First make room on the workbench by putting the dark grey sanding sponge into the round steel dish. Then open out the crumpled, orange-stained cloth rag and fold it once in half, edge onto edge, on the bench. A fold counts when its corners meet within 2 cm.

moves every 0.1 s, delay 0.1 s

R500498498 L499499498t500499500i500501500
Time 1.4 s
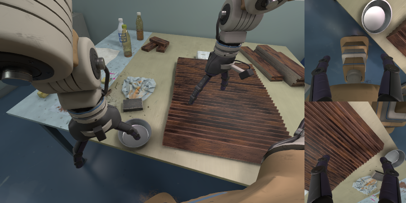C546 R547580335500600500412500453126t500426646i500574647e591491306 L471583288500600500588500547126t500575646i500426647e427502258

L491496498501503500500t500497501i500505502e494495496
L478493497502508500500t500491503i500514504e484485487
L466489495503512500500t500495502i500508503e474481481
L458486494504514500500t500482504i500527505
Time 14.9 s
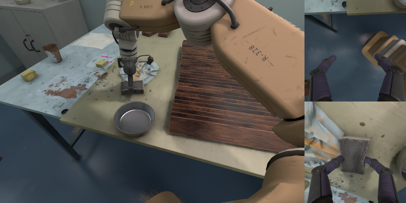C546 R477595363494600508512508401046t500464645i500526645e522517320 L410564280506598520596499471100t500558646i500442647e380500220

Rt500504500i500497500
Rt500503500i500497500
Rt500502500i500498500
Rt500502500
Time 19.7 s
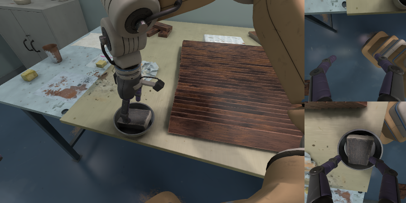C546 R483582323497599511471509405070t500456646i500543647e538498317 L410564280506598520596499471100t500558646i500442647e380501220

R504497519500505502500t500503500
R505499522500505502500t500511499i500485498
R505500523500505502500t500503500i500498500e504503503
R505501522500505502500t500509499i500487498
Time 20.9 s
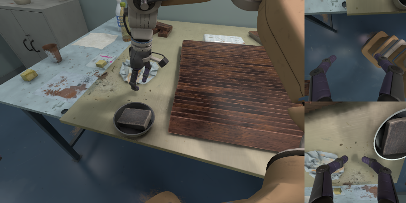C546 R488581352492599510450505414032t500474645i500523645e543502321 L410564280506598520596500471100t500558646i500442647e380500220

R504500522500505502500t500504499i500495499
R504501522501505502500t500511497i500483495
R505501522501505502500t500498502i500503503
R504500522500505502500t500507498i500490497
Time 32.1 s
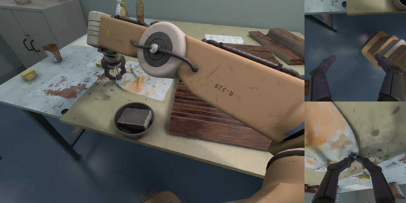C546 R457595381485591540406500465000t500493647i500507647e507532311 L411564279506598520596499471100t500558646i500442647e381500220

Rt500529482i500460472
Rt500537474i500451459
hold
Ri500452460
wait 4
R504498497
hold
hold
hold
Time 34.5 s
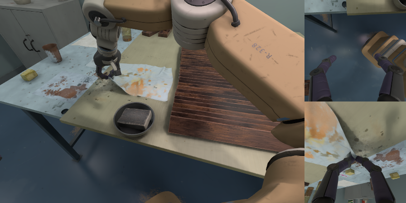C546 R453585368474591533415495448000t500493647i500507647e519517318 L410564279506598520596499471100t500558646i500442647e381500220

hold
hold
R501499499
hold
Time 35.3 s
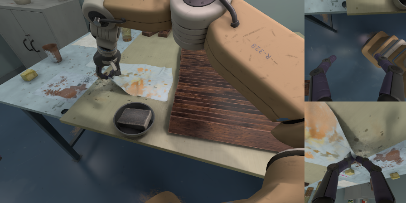C546 R453585368474591533415494448000t500493647i500507647e519517317 L410564279506598520596499471100t500558646i500442647e380500219

hold
hold
hold
R502499499
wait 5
R496500488500497500500
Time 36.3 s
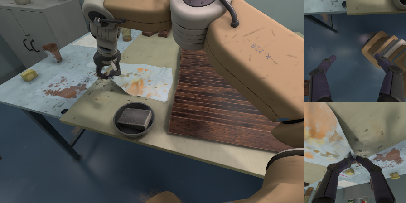C546 R453585368474591533415494448000t500493647i500507647e519517317 L410564279506598520596499471100t500558646i500442647e381500219

R490501477499494500500
R488501472498492499500
R487501469498491499500
R488502468498491499500
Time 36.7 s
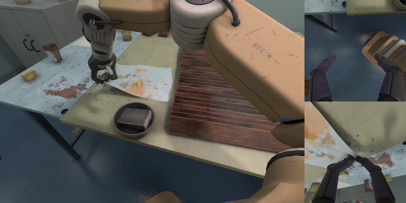C546 R449586360472591530419494441000t500493647i500507647e518517317 L411564279506598520596499471100t500558646i500442647e380500219

R490504468498490498500
R493505468498488496500
R496506469498488495500
R497507471498488495500
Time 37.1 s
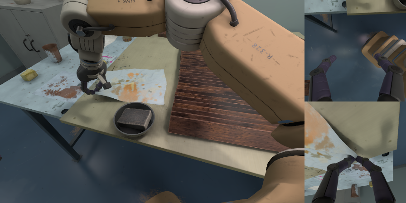C546 R444588346471593523429495430000t500493647i500507647e516516314 L410564279506598520596499471100t500558646i500442647e381500220

R498508473498489495500
R499507477499491496500e491499491
R499507479499493497500
R499507480499494497500
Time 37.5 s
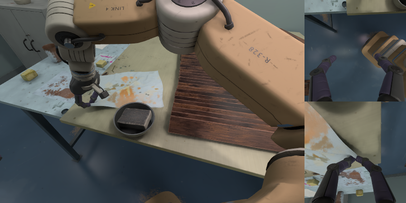C546 R442591335475595516441499419000t500493647i500507648e512516311 L411564280506598520596499471100t500558646i500442647e381500220

R499507482499495497500
R500504490499497498500
hold
R502499499
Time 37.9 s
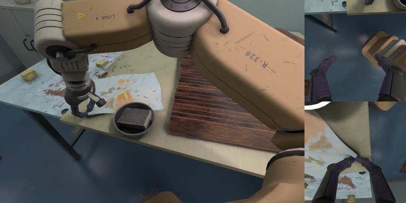C546 R441595328478597514447500415000t500493647i500507648e510517309 L411564280506598520596499471100t500558646i500442647e381500220

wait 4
Rt500534477i500454463 Lt500497500i500503500
Rt500523486i500467478 Lt500493500i500509501
Rt500505496i500490494 Lt500497500i500502500
Rt500496499i500503499 Lt500501500i500499500
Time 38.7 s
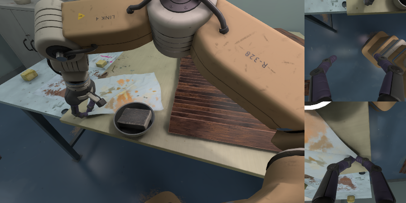C546 R441595328478597513447500415000t500493647i500507648e510517309 L411564280506598520596499471094t500555646i500445647e381500220

Ri500503499
Rt500496500i500503499
hold
Rt500499500i500501500
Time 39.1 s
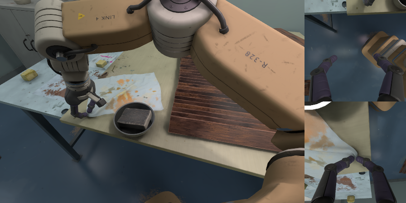C546 R441595328478597513447500415004t500489646i500510646e510517309 L411564280506598520596499471095t500556646i500444647e381500220

Rt500498500i500502500 Lt500498500i500502500
R502500499t500499500 Lt500492500i500510500
Rt500497500i500504500 Lt500498500i500503500
Lt500486500i500520500
R502499500 Lt500502500i500498500
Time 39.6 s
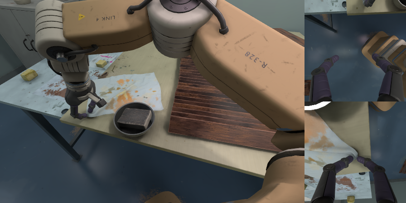C546 R441595328478597513447500415009t500487646i500512646e510517309 L411564280506598520596499471085t500551646i500450647e381500220

hold
hold
R501499499 Li500495499
Rt500497500i500502500 Lt500499499i500500499
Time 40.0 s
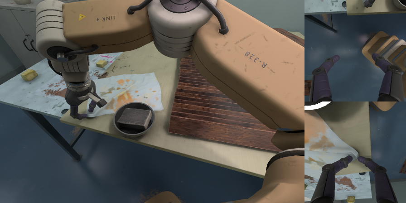C546 R441595328478597513447500415013t500485646i500515646e510517309 L411564280506598520596499471086t500552647i500450647e381500220

hold
R502495499t500497500i500503500 L502499500t500496500i500502500
R504486499 L503499502t500489500i500514500
R505477499t500498500i500503500 L504498504t500495500i500505500e505496504
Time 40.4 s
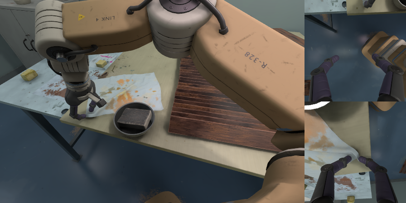C546 R441595328478597513447500415018t500482646i500516646e510517309 L411564280506598520596499471085t500551646i500450646e381500220

R507473499 L504499506e506494504
R510473500500499500500t500498500i500503500 L505499507t500501500i500499500e506495505
R515477501500498499500 L506500509501501500500i500501500e506496507
R524481504500495498500t500497500i500502500 L507501511501503500500t500497500i500504500e507497508
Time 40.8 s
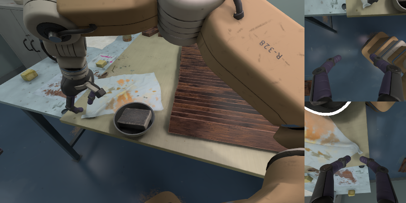C546 R443584328478597513448500415022t500480646i500519646e513510308 L412564282506598519596499471073t500546646i500456646e383498221

R538485508499492496500t500498500i500502500 L508502513501504500500t500498500i500503500e508496509
R548488511499490495500t500497500i500502500 L510503515502505500500t500489499i500516498e510495510
R551489512499489494500i500502500e537482513 L512504517502505500500t500495500i500504500e511495511
R550492512499490494500t500498500i500502500e533484508 L512505518502505500500t500495500i500504500e511497513
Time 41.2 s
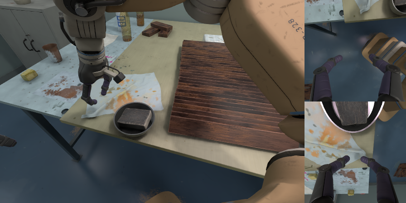C546 R458577331481598511458502409028t500477646i500522646e525503314 L415565288508598520594500466064t500542646i500461646e387496225

R546495511499490494500i500502500 L511505518502504499500t500496500i500505500
R541498510499490495500t500499500 L513507520502504499500t500498500i500502500
R534499508499490495500 L515509521502504500500t500493499i500510499
R529501507499490496500t500499500i500501500 L516510523502504500500t500484496i500522494
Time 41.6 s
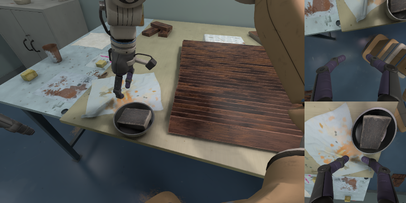C546 R478575336487599507472503404032t500476646i500524646e540498318 L420569297510597522591500460050t500535646i500468646e391496231

R526502507499490496500 L517511524502504499500t500498500i500501500
R525503507498490496500t500499500i500501500 L518512525502503499500t500491499i500512498
R526505506498490496500 L518513525502503499500t500503502i500492503
R526505506499490496500t500499500i500501500 L518513525502504499500t500498501i500498502
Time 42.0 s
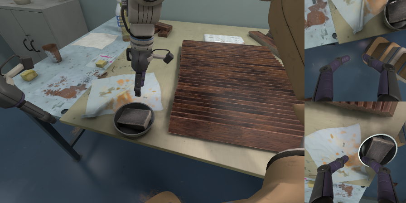C546 R490577339492600504488503401033t500475646i500525646e548498320 L428574308512597523589500454033t500527645i500478644e398499241

R526504507499490496500 L518512525502504500500t500499501i500501501
R525504507499490496500i500501500 L518512525502504500500t500500501i500500501
R523504506499490497500e507498500 L517511523502503499500t500495499i500509498
R518503504500492497500 L513509518502502499500t500483494i500523491
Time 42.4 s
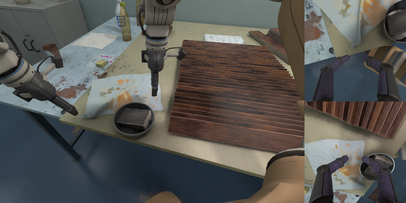C546 R501579342497600501504501400035t500474646i500525647e553498321 L435580320514596523586500449029t500525646i500479646e406504251

R509500501 L506504508t500498500i500503500
R502499499 Li500492503
R499498498500500500500
hold
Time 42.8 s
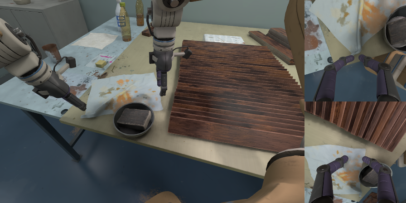C546 R506581344499600500511500401035t500474646i500526647e556497320 L439583325515596524585500447016t500519645i500486644e411507255

hold
hold
R499499498 L499498498
R498498498
hold
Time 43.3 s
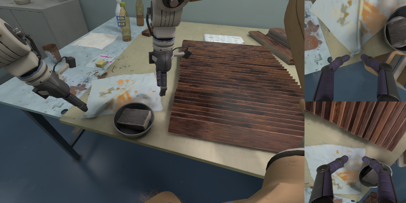C546 R506581344499600500511500401035t500474646i500526647e555497320 L439583325515596525585500448027t500522646i500478647e410507254

hold
R500500499 L500500499
R500508497500499500500 L503506503
R499517495500498499500 L506512508501498500500
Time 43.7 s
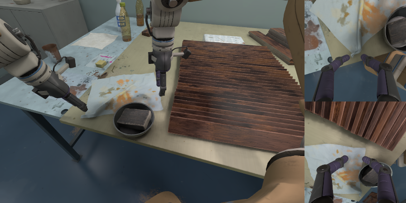C546 R506581344499600500511500401035t500474646i500526647e555498320 L439583325515596525585500448027t500522646i500478647e410507255

R499521495500498499500 L508516509
R500521496500498500500 L507518508500498500500
R500519496 L505516505
R500515497 L502514502
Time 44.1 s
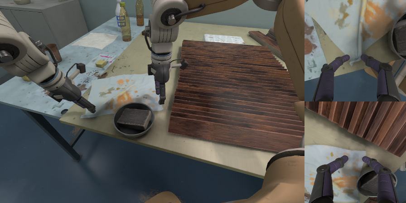C546 R505591342500600500514500401035t500474646i500526647e554502323 L442591329515596525587500450027t500522646i500478647e414512259

R500513498 L500513500
R500512498 L500512499501500500500
R500506499 L500507498
R500501499
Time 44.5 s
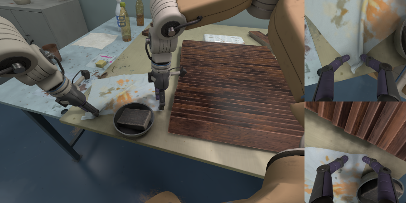C546 R505597342500600500514500401035t500474646i500526646e554506325 L443597330514596526587500450027t500522646i500479646e415516260

hold
Lt500501501
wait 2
Rt500504500i500496500 Lt500496500i500505500
hold
Rt500504500i500496500 Lt500495500
Rt500504500i500496500 Lt500495500i500505500
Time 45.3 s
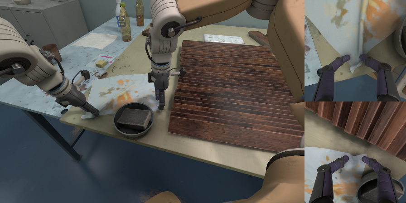C546 R505597342500600500514500401030t500477646i500524646e554506326 L443597330515595526587500450023t500520646i500481646e414516261

Rt500504501i500496501 Li500505500
Rt500504501 Lt500495500
Rt500504500i500496500 Lt500495500i500505500
Rt500505500i500495500 Lt500495500i500505500
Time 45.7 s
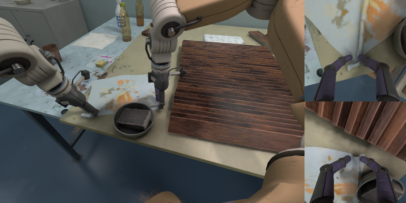C546 R505597342500600500514500401021t500481646i500519646e554506326 L443597330515595526587500450014t500516646i500486646e414516261

Rt500505500i500495500 Lt500495500
Rt500504500i500496500 Lt500495500i500505500
Rt500504500i500496500 Lt500495500i500505500
Rt500504500i500496500 Lt500495500i500505500
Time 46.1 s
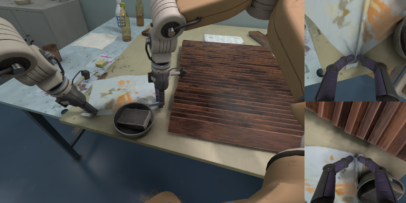C546 R505597342500600500514500401010t500487646i500514646e554506326 L443597330515595526587500450004t500511646i500490646e414516261

Ri500496501 Lt500495500i500505500
Rt500503501i500496501 Lt500494500i500505500
Rt500503501i500496501 Lt500494499i500506499
Rt500504500i500496500 Lt500497499i500504499
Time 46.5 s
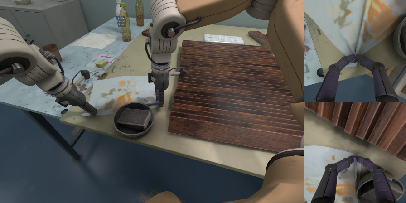C546 R505597342500600500514500401000t500492645i500509646e554506326 L443597330515595526587500450000t500509647i500493648e414516261

Rt500505500i500494500 Lt500485492i500521489
Rt500506497i500491496 Lt500473484i500537475
Rt500519489i500472484 Lt500464475i500547460
Rt500531480i500457468
Rt500534476i500453462
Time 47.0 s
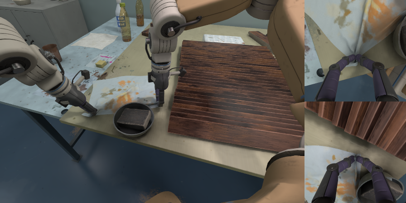C546 R505597342500600500514500401000t500493646i500508647e554506326 L443597330515595526587500450000t500509647i500494647e414516261

Li500544463
Ri500454463 Lt500468478
hold
hold
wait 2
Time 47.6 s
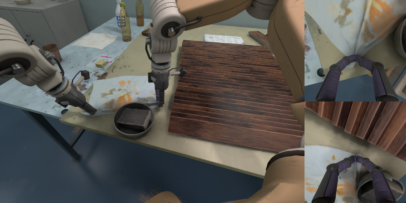C546 R505597342500600500514500401000t500493646i500507646e554506326 L442597330515596526587500450000t500505645i500496646e414516261

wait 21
L500498499t500469479i500543464
L500495498t500478486i500533477
L500492498500499500500t500495496i500509493
L500490498t500505500i500494500
L500491498500497500500t500510501i500488501
